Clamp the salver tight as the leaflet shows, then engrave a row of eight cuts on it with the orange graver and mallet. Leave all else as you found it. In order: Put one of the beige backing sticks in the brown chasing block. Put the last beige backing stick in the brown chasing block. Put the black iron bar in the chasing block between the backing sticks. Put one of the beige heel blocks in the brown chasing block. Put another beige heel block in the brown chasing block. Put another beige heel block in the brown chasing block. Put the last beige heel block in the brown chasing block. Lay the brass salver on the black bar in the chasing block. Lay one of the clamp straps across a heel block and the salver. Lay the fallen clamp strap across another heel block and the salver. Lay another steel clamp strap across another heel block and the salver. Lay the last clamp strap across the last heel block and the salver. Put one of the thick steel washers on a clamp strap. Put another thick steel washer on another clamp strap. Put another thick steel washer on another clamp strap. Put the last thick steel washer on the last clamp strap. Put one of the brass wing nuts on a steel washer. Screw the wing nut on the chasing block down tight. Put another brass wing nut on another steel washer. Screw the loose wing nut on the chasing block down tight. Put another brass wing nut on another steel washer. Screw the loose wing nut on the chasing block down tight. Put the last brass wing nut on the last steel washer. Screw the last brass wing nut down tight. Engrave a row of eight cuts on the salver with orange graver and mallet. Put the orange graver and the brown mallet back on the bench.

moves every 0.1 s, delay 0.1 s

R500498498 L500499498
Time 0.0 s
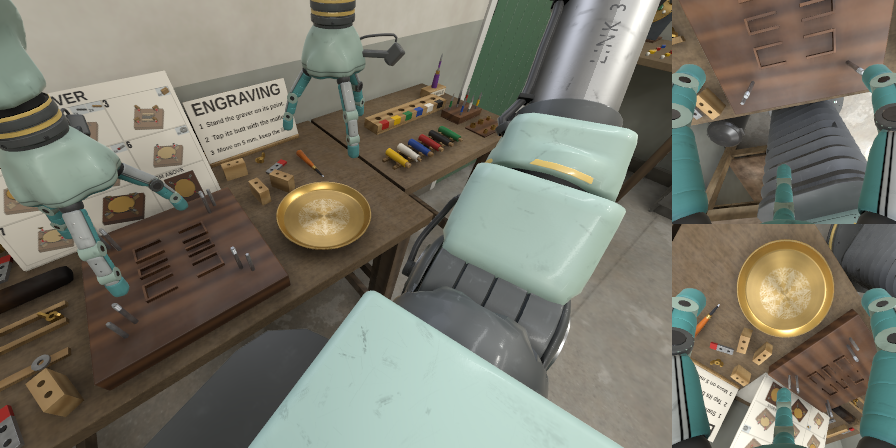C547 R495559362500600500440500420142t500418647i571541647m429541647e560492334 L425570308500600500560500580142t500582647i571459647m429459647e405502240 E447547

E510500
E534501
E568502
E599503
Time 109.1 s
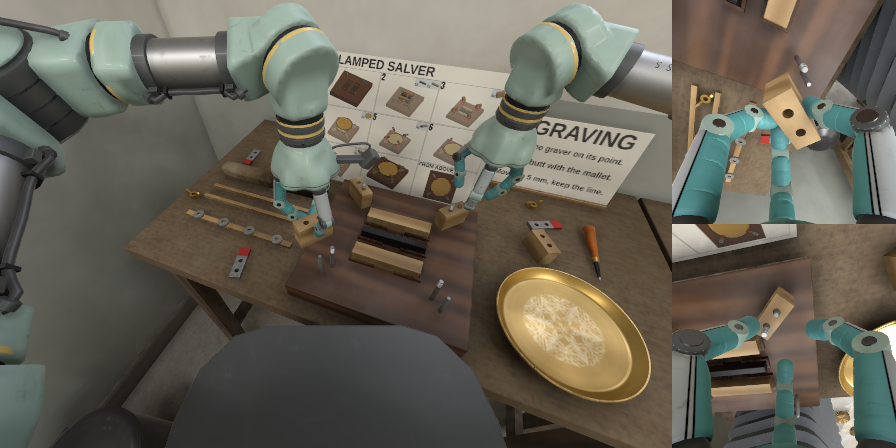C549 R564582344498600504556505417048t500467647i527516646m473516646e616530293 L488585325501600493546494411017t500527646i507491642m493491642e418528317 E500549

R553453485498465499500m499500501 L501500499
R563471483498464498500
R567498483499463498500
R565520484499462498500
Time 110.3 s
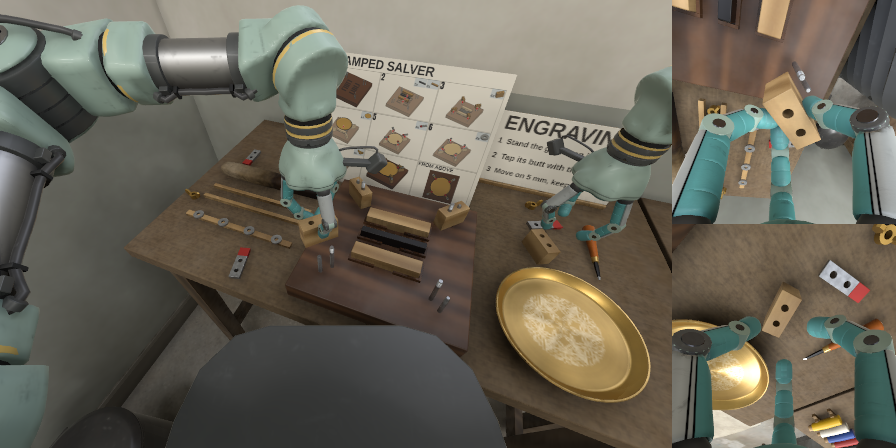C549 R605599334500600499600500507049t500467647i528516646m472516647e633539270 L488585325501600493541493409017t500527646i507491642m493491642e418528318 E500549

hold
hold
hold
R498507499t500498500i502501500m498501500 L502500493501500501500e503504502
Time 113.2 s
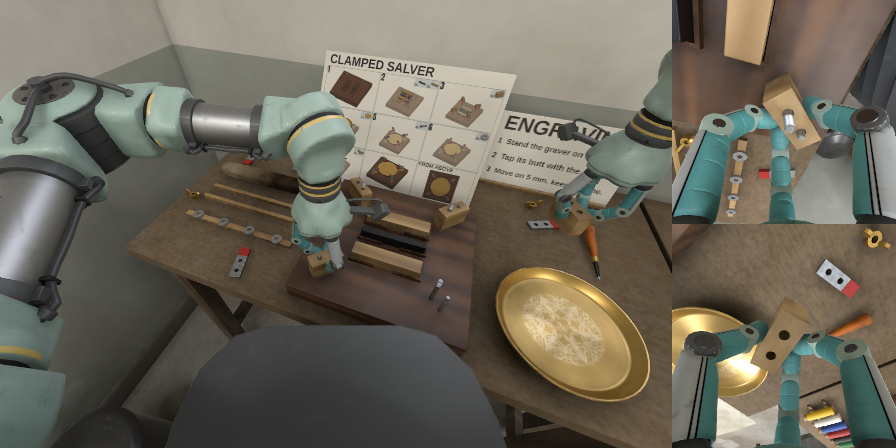C549 R605586334500600500600500508018t500476647i507512642m495512641e633534269 L491603320501600495542495409017t500527646i507491642m493491642e420541321 E500549

Rt500525488i490484491m510483491
hold
Rt500524488i491484491m508483491
Rt500524489i492484492m507483492
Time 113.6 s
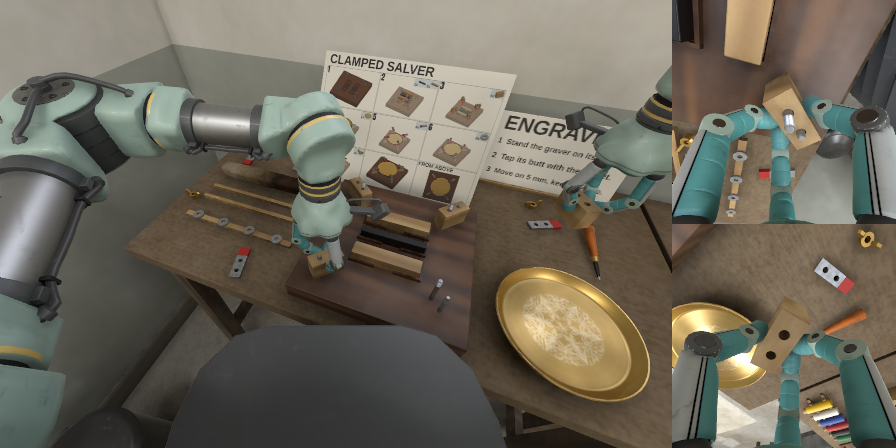C549 R605584334500600500600500509018t500475647i507511642m495511642e632533269 L491603320501600495542495409017t500527646i507491642m493491642e420541321 E500549

Rt500523490i493484493m506484493 Lt500484494i501509499m499509499
Rm505483493 Lt500501500i499500500m501500500
Ri494484493 L499502499t500502500i501499500m499499500
Rt500523490i495485494m504484494 Lt500503500i503499500m497499500
Rt500522490i496486494m503485495 Lt500503500i504499500m496499500
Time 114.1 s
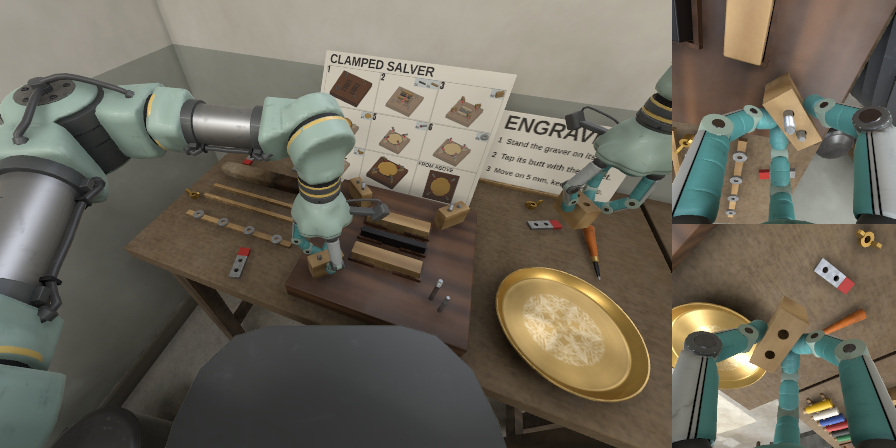C549 R605584334500600500600500509017t500475648i507511642m494511642e632533269 L491604320501600495542495409021t500530647i508490642m492490642e420541321 E500549

Ri497486495m502485495 Lt500507500i514494502m486494502
Rt500521490i498486495 Li515494503m484494503
Rm501485496 Lt500502500i514495503m486495503
Rt500520491i494490494m506489494 Lt500497500i509498502m491498502
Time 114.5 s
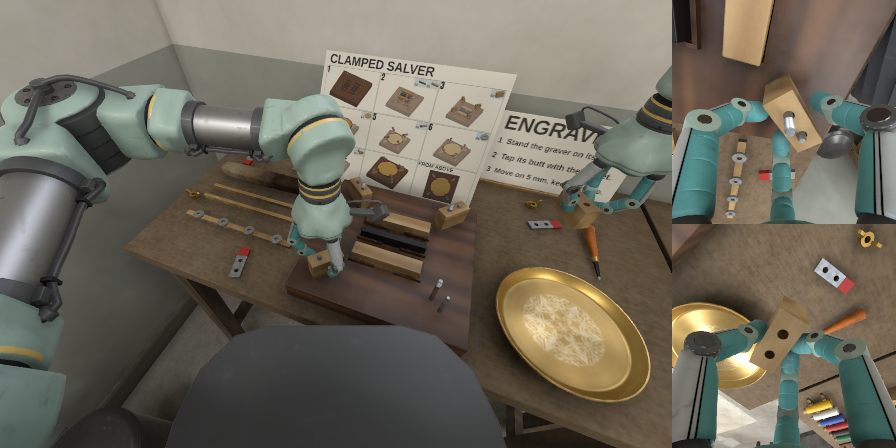C549 R605584334500600500600500509017t500474647i507510642m494510642e632533269 L491604320501600495542495409044t500536647i522485645m477484645e420541321 E500549

Li505499502
Rt500522490i492489493m508489493 Li503500501m497500501
L499498499
Rt500523490i491488492m509487492 L499492499i501500500
L499481499
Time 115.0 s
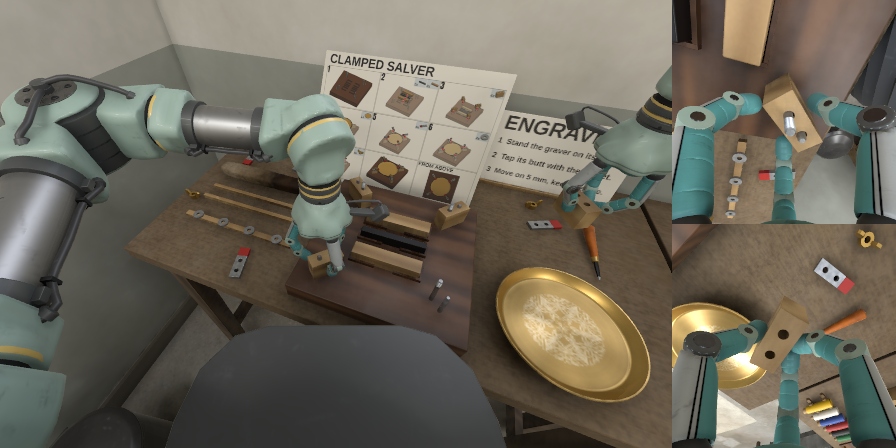C549 R605584334500600500600500509018t500475647i507511642m494511642e632533269 L491604320501600495542495409048t500533647i527484646m472484646e420541321 E500549

L498469499
L496460499500499500500
L489452500
L480443501501498500500e484464487
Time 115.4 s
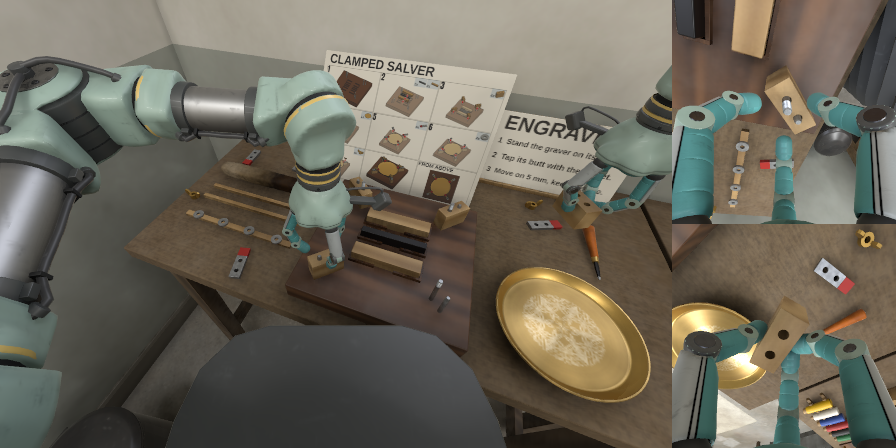C549 R605584334500600500600500509017t500475647i507511642m494511642e632533269 L491594320501600495542495409049t500533647i528484646m472484646e419533319 E500549

L470437502501497500500e475462482
R499498499 L460436502501497501500e468462477
L449446503501496501500
L438461504501496501500
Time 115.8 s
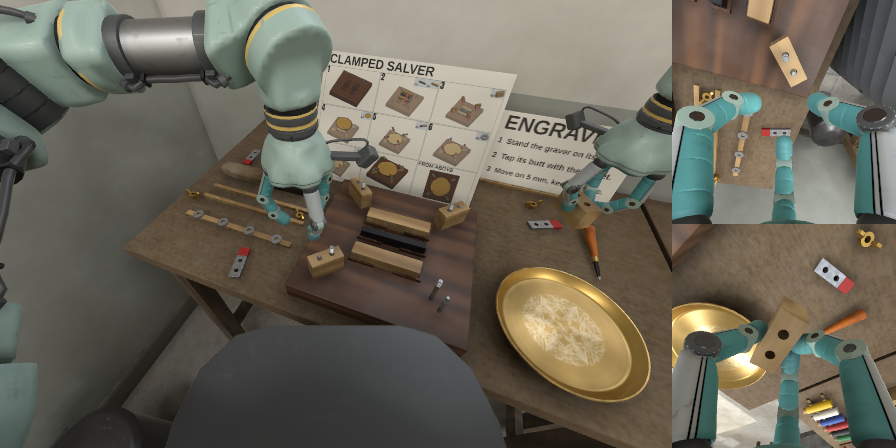C549 R605584334500600500600500509017t500475647i507511642m495511642e632533269 L481574321501600496545496411049t500533647i528484646m472484646e409520312 E500549

L429476505501496500500
L424488505501497500500
L422497505502497501500
L423505505502497501500
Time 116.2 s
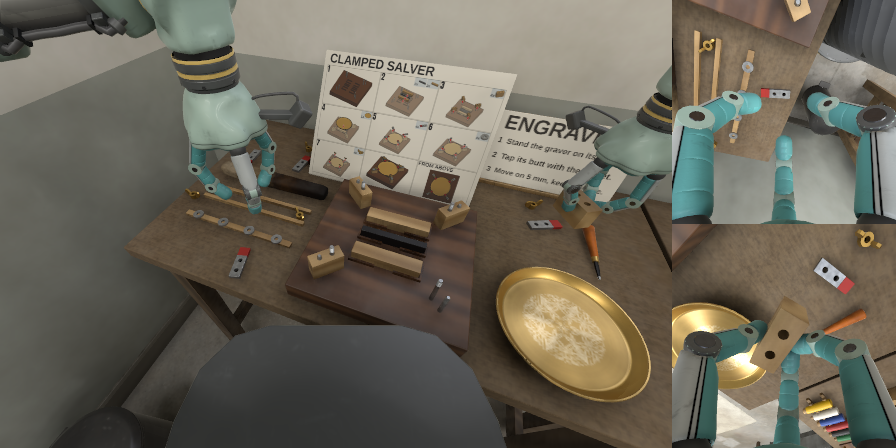C549 R605584334500600500600500509017t500475647i507511642m495511642e632533269 L458566323501600498548498412049t500533647i528484646m472484646e389518299 E500549

L427517505501497501500
L434532504501497501500
L446540503501497501500
L459539502501497501500
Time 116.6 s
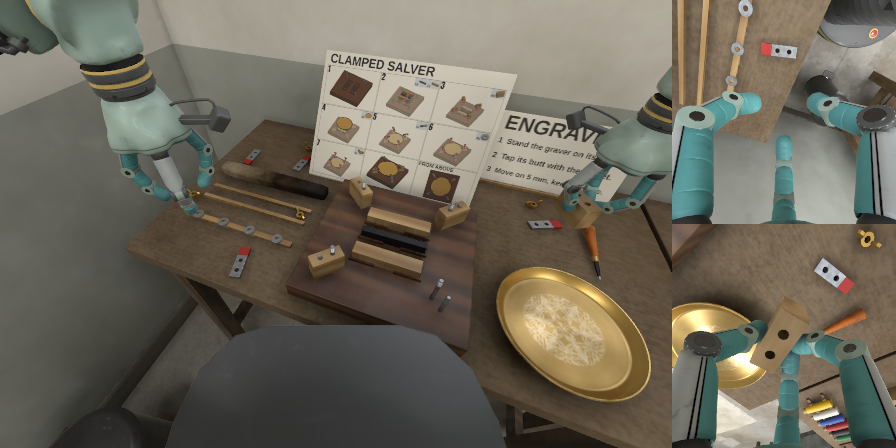C549 R605584334500600500600500509017t500475647i507511642m495511642e633533269 L435573326500600499551499414049t500533647i528484646m472484646e374525287 E500549

L474528501
L486516500
hold
hold
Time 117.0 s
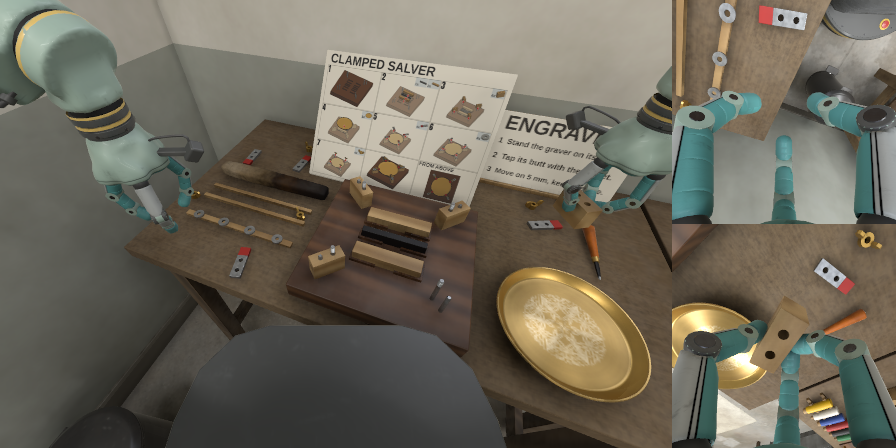C549 R605584334500600500600500509018t500475647i507511642m495511642e633533269 L426582326500600500553500415049t500533647i528484646m472484646e370530284 E500549

hold
hold
B500500496
B498501485
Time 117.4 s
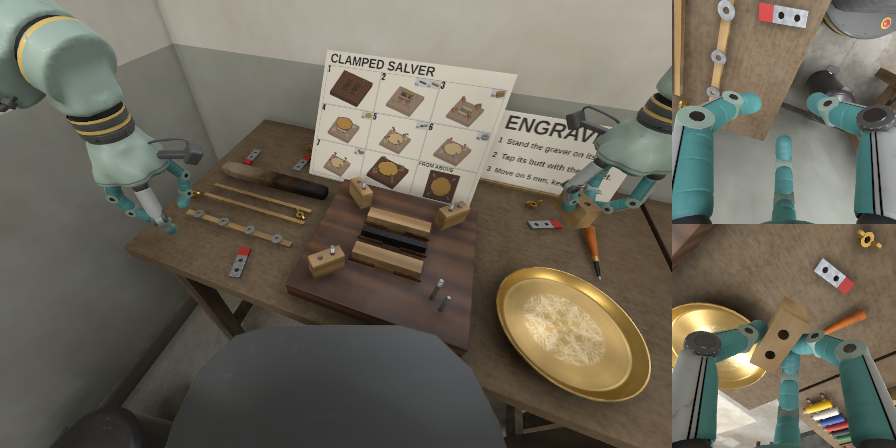C549 R605584334500600500600500509018t500475647i507511642m495511642e633533269 L426582326500600500553500415049t500533647i528484646m472484646e370530284 E500549

B496501468
B495502452
B494503441
Rt500522490i492487493m508486492 B493503434
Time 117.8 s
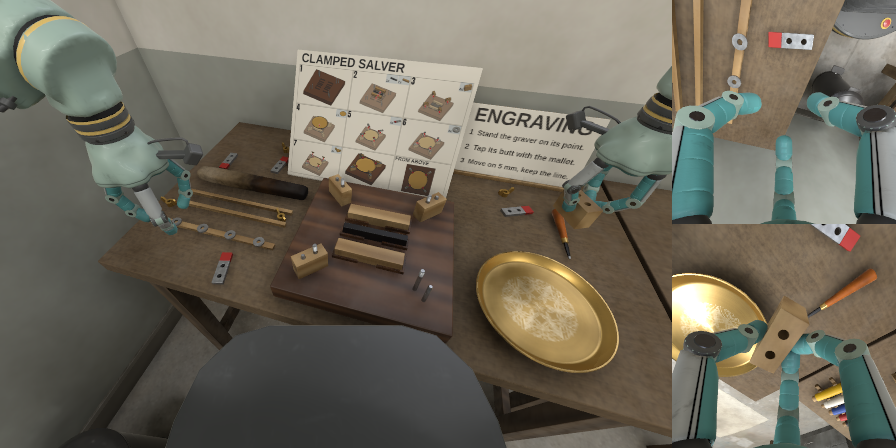C549 R605584334500600500600500508018t500475647i507511642m495511642e633533269 L426582326500600500553500415049t500533647i528484646m472484646e370530284 E500549

B492503432
B493503436
B494503444
B495502455
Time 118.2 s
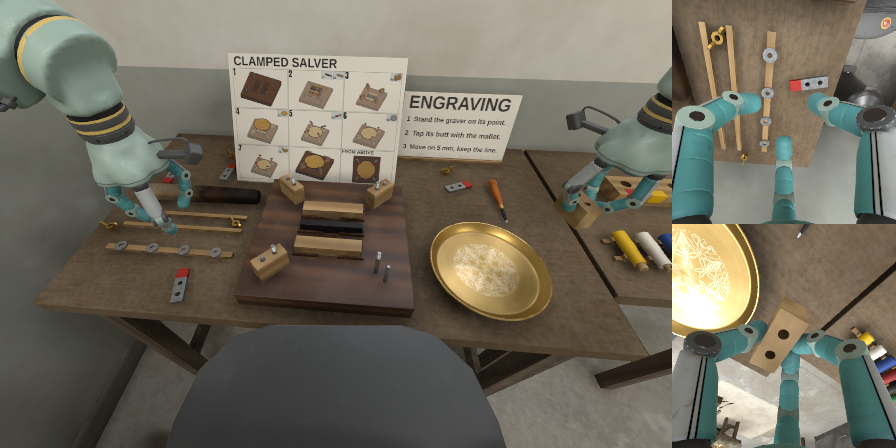C549 R605584334500600500600500508018t500475647i507511642m495511642e632533270 L426582326499600500553500415049t500533647i528484646m472484646e370530284 E500549

B497501470
B499500487
hold
hold
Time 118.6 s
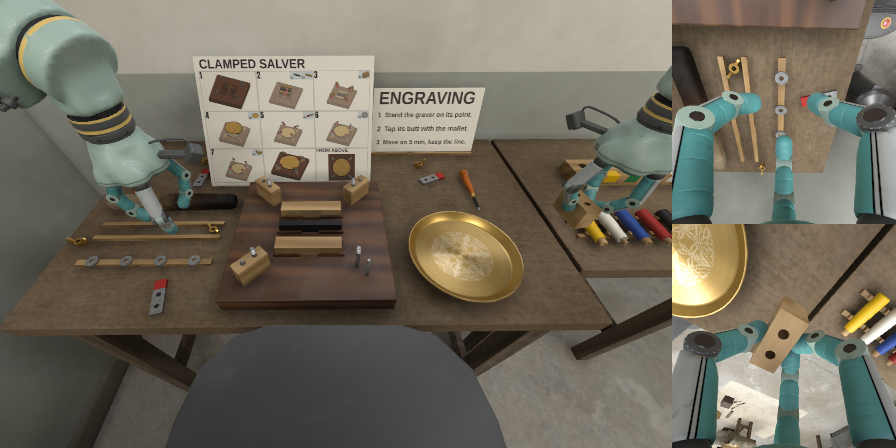C549 R605584334500600500600500509018t500475647i507511642m495511642e633533270 L426582326499600500553500415049t500533647i528484646m472484646e370530284 E500549

hold
hold
hold
hold
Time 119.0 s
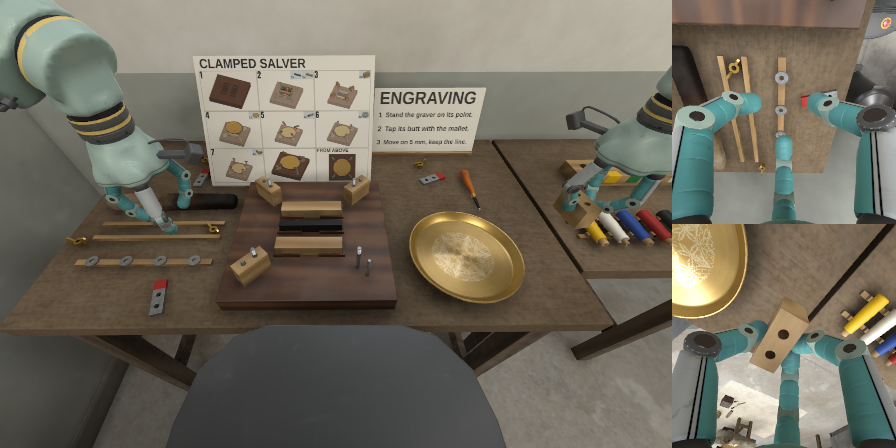C549 R605584334500600500600500509018t500475647i507511642m495511642e633533269 L426582326500600500553500415049t500533647i528484646m472484646e370530284 E500549

hold
R486498497500497500500
R470498495500493501500
R449498493500489501500
R434498491501485502500
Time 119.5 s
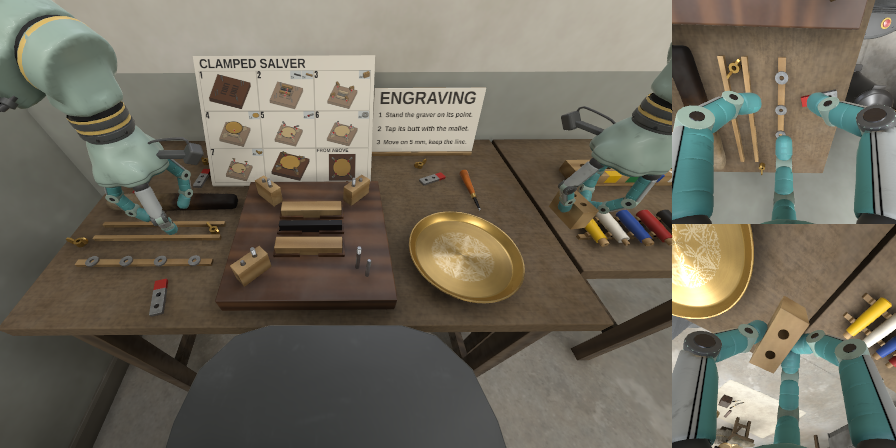C549 R600584333499600500599501513018t500475647i507511642m495511642e631533272 L426582326500600500553500415049t500533647i528484646m472484646e370530284 E500549

R424498490500483502500m508485492
R420498488500482502500
R419498488500482503500
R419498488500482503500
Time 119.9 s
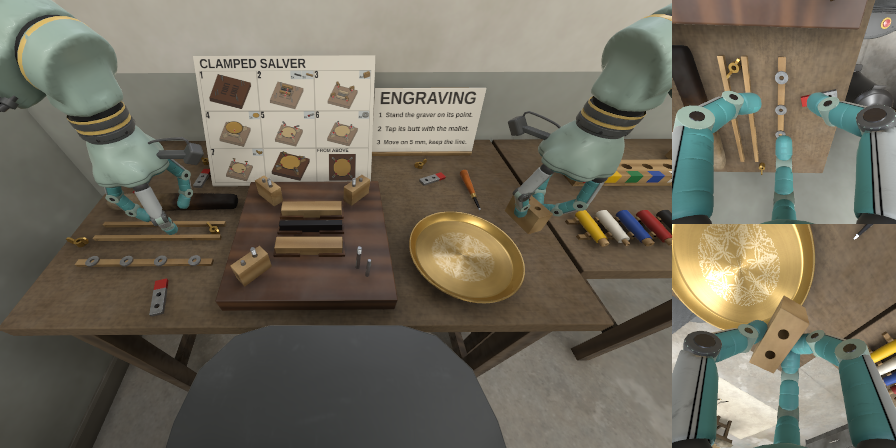C549 R575583330498600500595502531017t500475647i507511642m495511642e625530282 L426582326500600500553500415049t500533647i528484646m472484646e370530284 E500549

R419498488500482503500
R419498489500482503500
R419498489500482503500
R419498488499481503500
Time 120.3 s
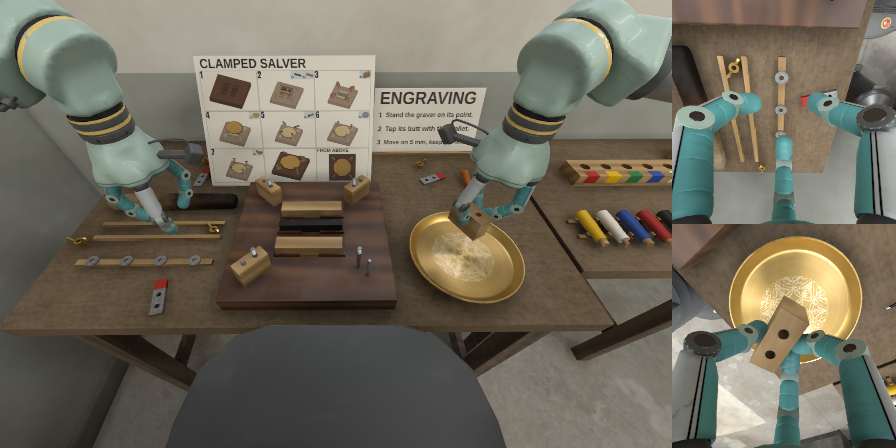C549 R549583327495600499586504550017t500475647i507511642m495511642e612528297 L426582326500600500553500415049t500533647i528484646m472484646e370530284 E500549

R421498489499482503500
R426498489499483503500
R441502491500487502500
R459506493500491502500
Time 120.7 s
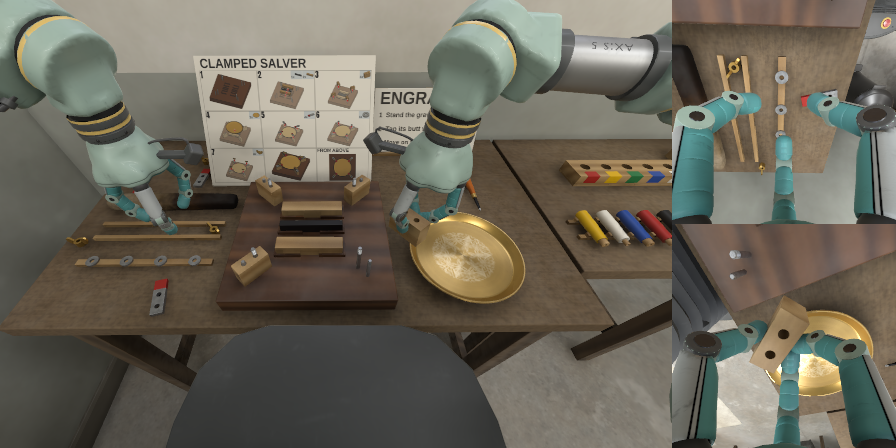C549 R523583324493600497574507567017t500475647i507511642m495511642e593527310 L426582326500600500553500415049t500533647i528484646m472484646e370530284 E500549

R478505495500495501500
hold
R498500498
hold
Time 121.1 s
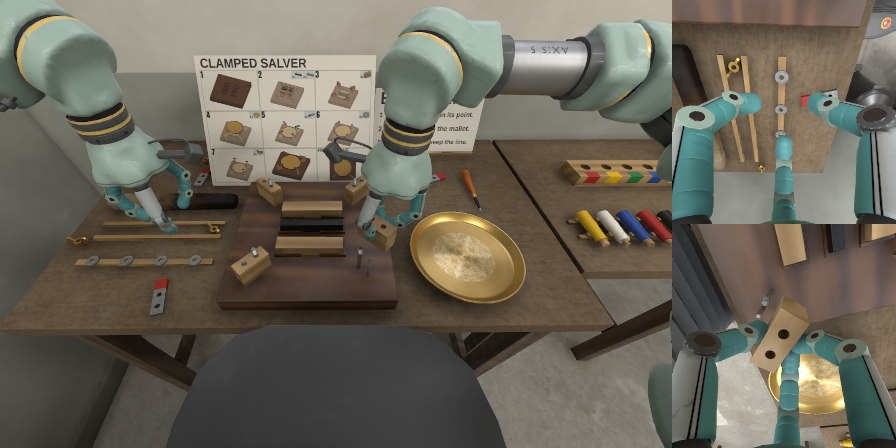C549 R515585322493600497570507571017t500475647i507511642m495511642e588527313 L426582326500600500553500415049t500533647i528484646m472484646e370530284 E500549

Rm507484492
hold
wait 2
R503499499
hold
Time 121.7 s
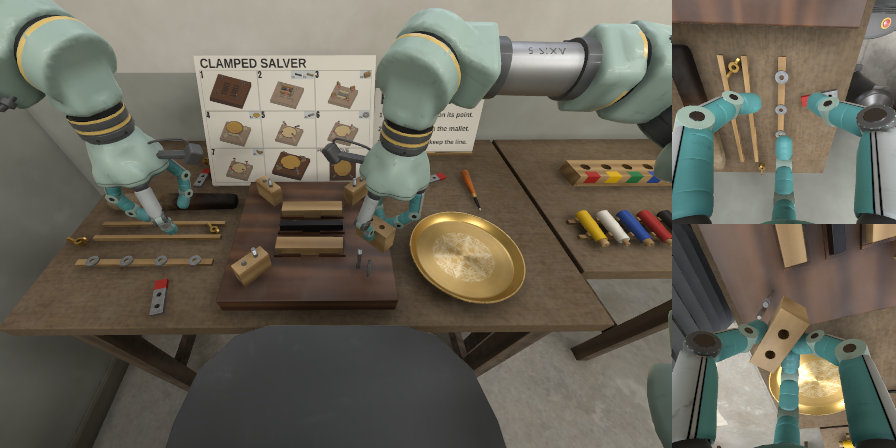C549 R515585322493600497570508571017t500475647i507511642m494511642e588528313 L426582326500600500553500415049t500533647i528484646m472484646e370530284 E500549

R503499499
hold
hold
hold
R497500494500500501500
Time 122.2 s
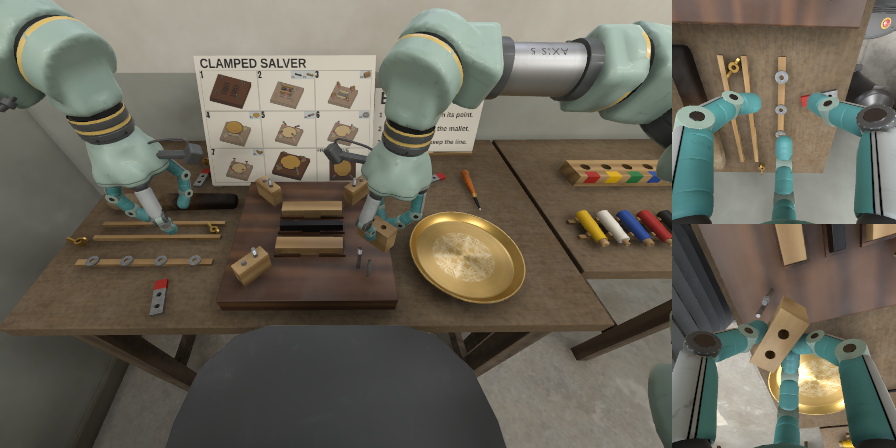C549 R515585322493600497570507571017t500475647i507511642m494511642e589528313 L426582326500600500553500415049t500533647i528484646m472484646e370530284 E500549

R492501489
R489502485500499501500
R489502485500499501500
R492503489
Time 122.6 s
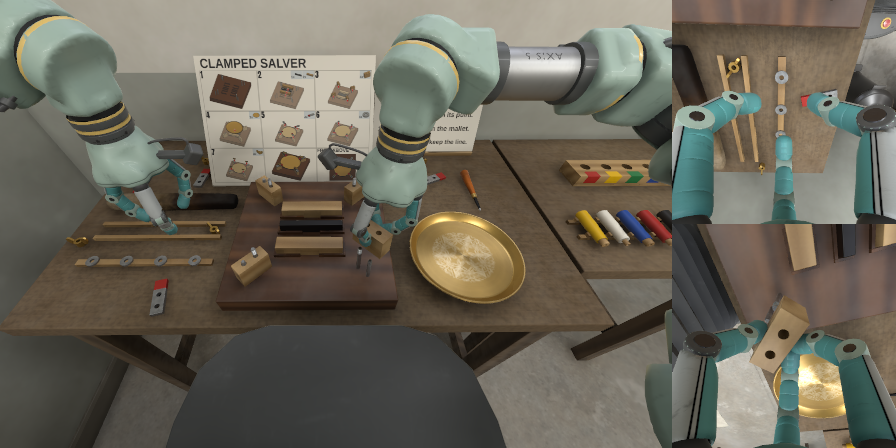C549 R512586319492600497569508572017t500475647i507511642m494511642e587528314 L426582326500600500553500415049t500533647i528484646m472484646e370530284 E500549

R496505494
R499507497
R501507498
R501505499
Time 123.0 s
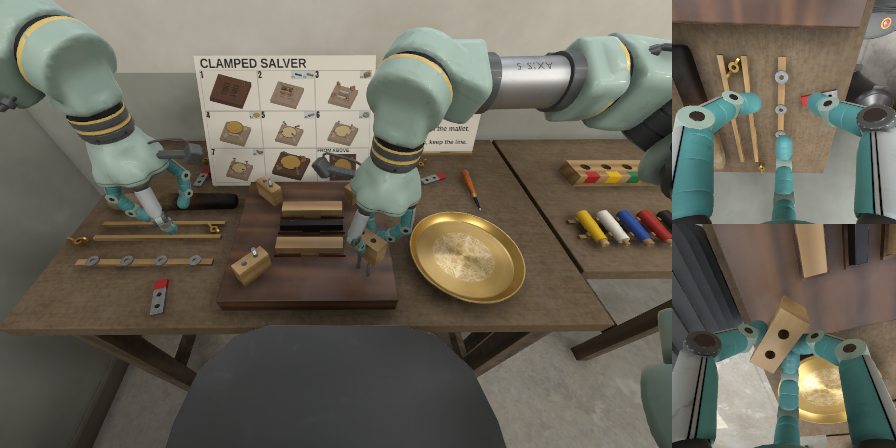C549 R511588317491600496569509572017t500475647i507511642m494511642e586530315 L426582326500600500553500415049t500533647i528484646m472484646e370530284 E500549

hold
hold
hold
R501504499
R501509498i492486492m507483492
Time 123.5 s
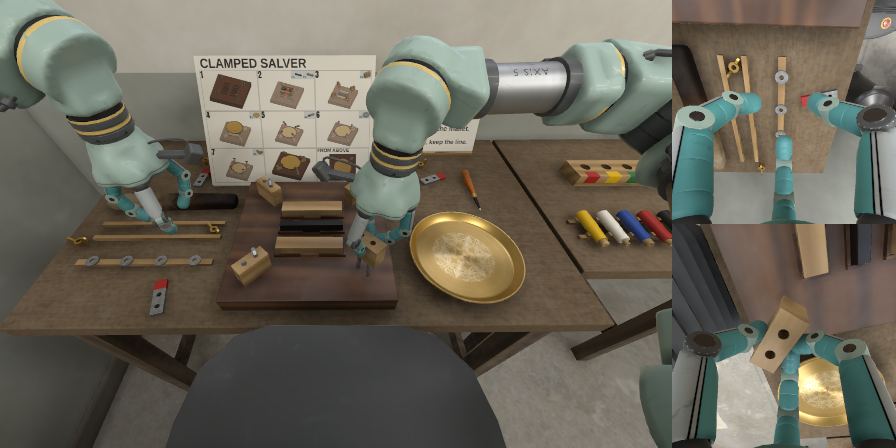C549 R511589317491600496569509572017t500475647i507511642m494511642e586531315 L426582326500600500553500415049t500533647i528484646m472484646e370530284 E500549

R501517498
R501523499
R501528499
R501528499
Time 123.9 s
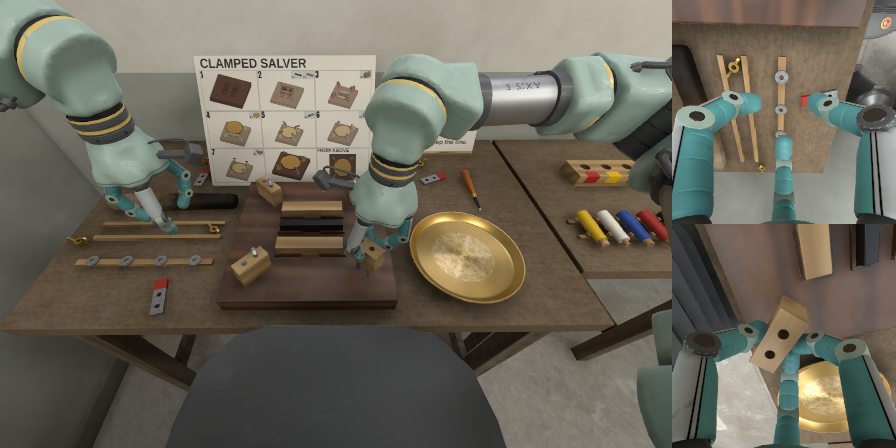C549 R511595317491600496569509572017t500475647i507511642m494511642e586535316 L426582326500600500553500415049t500533647i528484646m472484646e370530284 E500549

R500523499
R501516499
R500509499
hold
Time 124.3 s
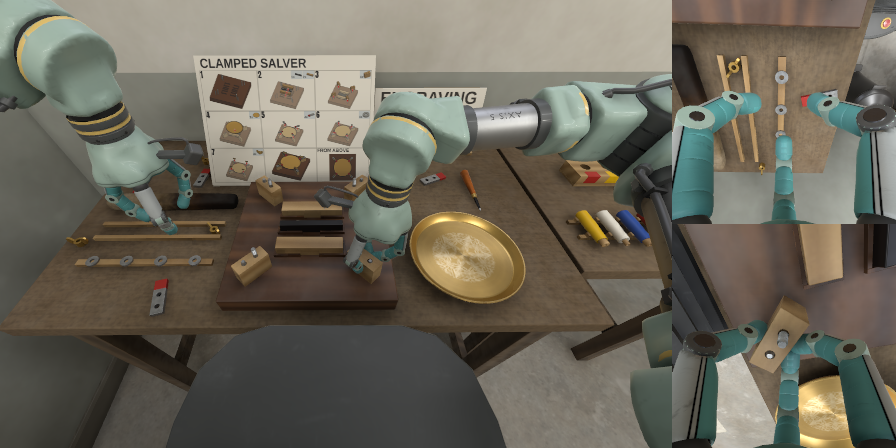C549 R511602317491600496569509572017t500475647i507511642m494511642e586540316 L426582326500600500553500415049t500533647i528484646m472484646e370530284 E500549

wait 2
Rt500512496i496494497m505493497
Rt500499500i499500500m501500500
R501501499t500498500i501501500m499501500 L501499499
Rt500497500i502501500m497501500
Rt500497500i503501500m496501500 L501499499
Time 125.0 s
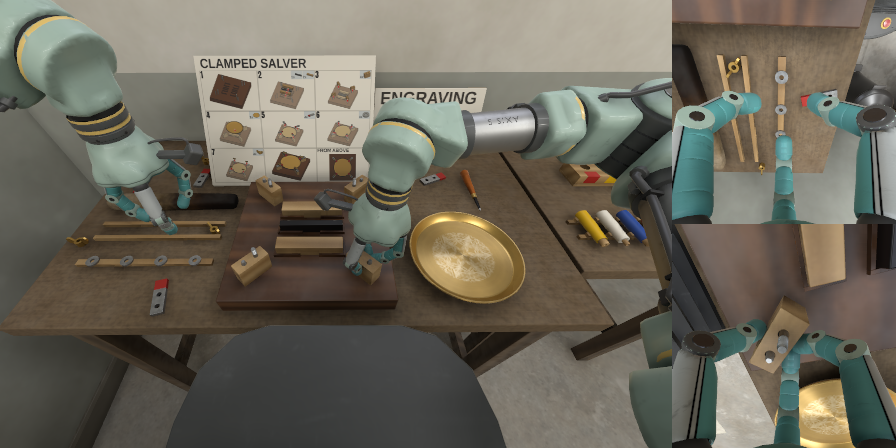C549 R511603317491600496569509572021t500472648i508512642m494512642e586540317 L426582326500600500553500415049t500533647i528484646m472484646e370530284 E500549

Rt500493500i511504502m488504502
Rt500494499i516504503m483505503
Rt500498499i515503503m485504503
Ri510502502m489502502
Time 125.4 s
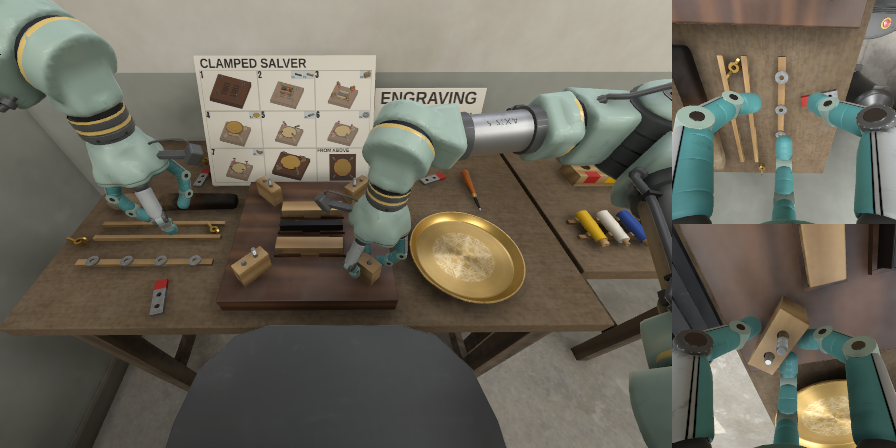C549 R511603317491600496569509572040t500466647i519515644m481515645e586540317 L426583326500600500553500415049t500533647i528484646m472484646e370530284 E500549

Ri506501502
Rt500501500
R501498499m498500501
R501492499i501500500 L508498499500498500500
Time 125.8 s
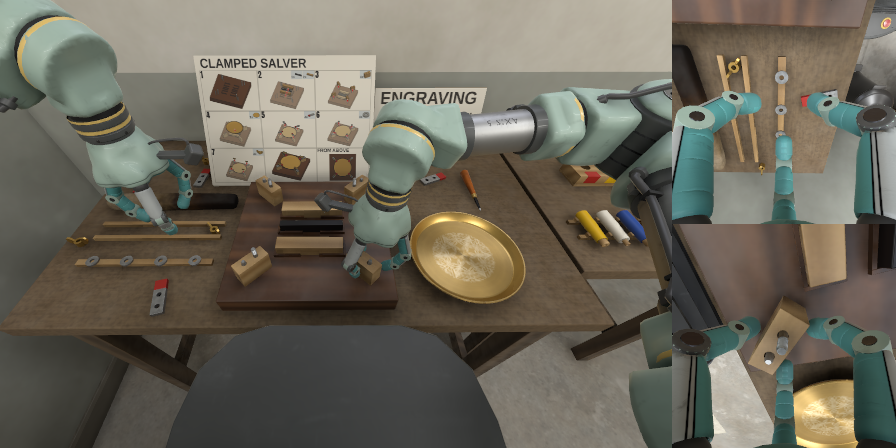C549 R511603317491600496569509572048t500467647i527516647m473517646e586540316 L426583326500600500553500415049t500533647i528484646m472484646e370530284 E500549

R501480499 L520498499499495499500
R502468498i501500500 L539499499498490499500
R505458498500502501500 L557500500497486498500
R513449496499505501500 L570500500497482497500
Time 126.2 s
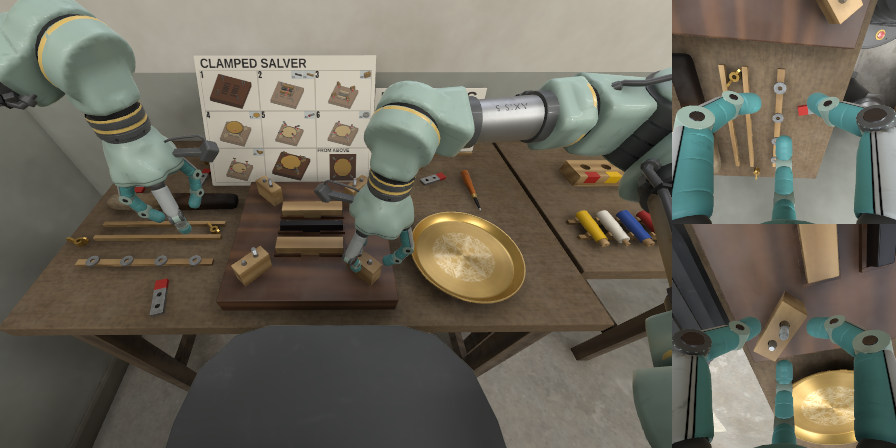C549 R512595317491600497569509571049t500467647i528516647m472517647e587535315 L436583326501600498561498421049t500533647i528484646m472484646e376529291 E500549

R522440495498509501500 L577500501497480496500
R534435491497513502500 L580500500496480496500
R544436488497515502500 L580501499496479496500
R556448485497517503500 L580501499497479495500
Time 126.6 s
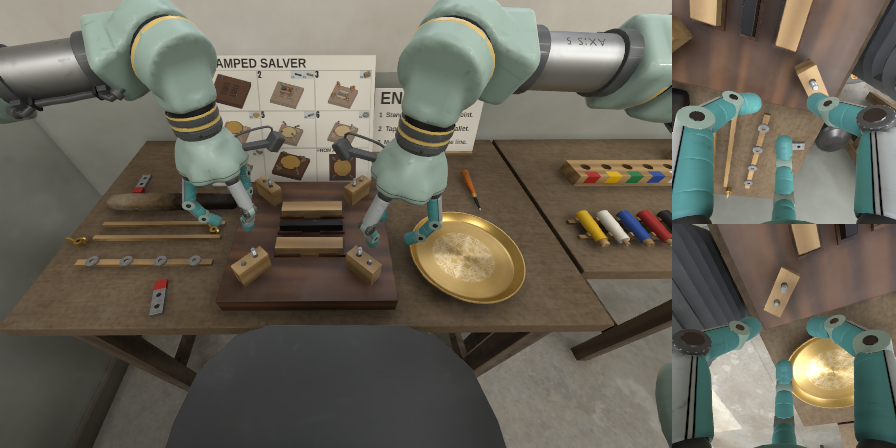C549 R521575315489599495578512562049t500467647i528516647m472517647e596524307 L461583327505600494577492437049t500533647i528484646m472484646e393531306 E500549

R566465482497517503500 L580501499498479495500
R574481485497517503500 L579500499498479495500
R578492491497516502500 L579500499498479495500
R579498502497516502500 L579500500498479494500
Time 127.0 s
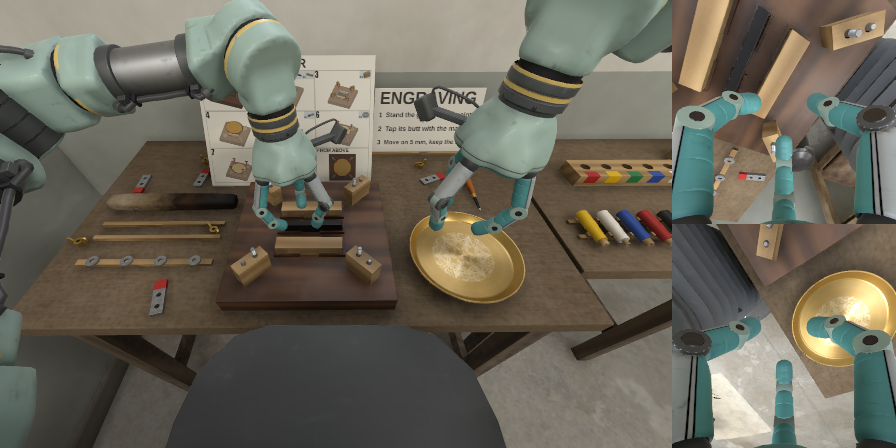C549 R543566311484599495588517545049t500467647i528516647m472517647e617524290 L488584327512599494589487457049t500533647i528484646m472484646e412534317 E500549

R577499515497516502500 L578501500498479494500
R573504526498516503500 L577503500499479494500e565518515
R570512531498517503500 L576507499499479494500e565520511
R562527531498517503500 L572515499500480494500
